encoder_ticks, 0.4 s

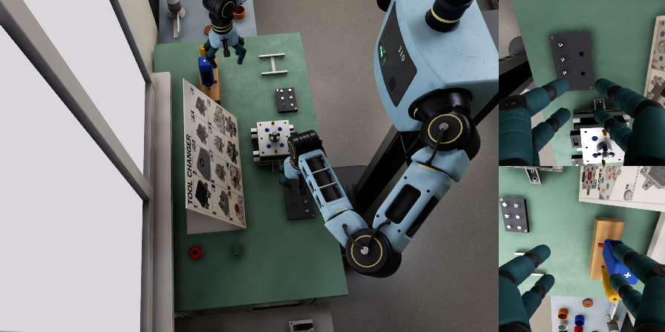R joints 70 49 -75 91 77 -89 35, 513 -248 1110, 0 0 -100, 100 10 0, 63, tips 18 -40 131, 19 40 131, -19 40 131, -19 -40 131. L joints 56 50 -88 124 -122 82 71, 333 144 1017, 0 0 -100, 100 -8 0, 26, tips 19 21 131, 19 -21 131, -19 -21 131, -19 21 131. Torso joints 916. Base. Camera 482 577 2106, -1 -41 -91, -100 8 -2
2840,2602,1192,3079,2923,1032,2443,63,18,-40,131,19,40,131,-19,40,131,-19,-40,131,2681,2620,1044,3460,656,2984,2859,26,19,21,131,19,-21,131,-19,-21,131,-19,21,131,916,0,0,2048

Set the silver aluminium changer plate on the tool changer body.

2873,2513,1186,2843,2919,1050,2354,64,18,-39,131,19,39,131,-19,39,131,-19,-40,131,2680,2619,1043,3459,655,2982,2858,26,19,21,131,19,-21,131,-19,-21,131,-19,21,131,917,0,0,2048
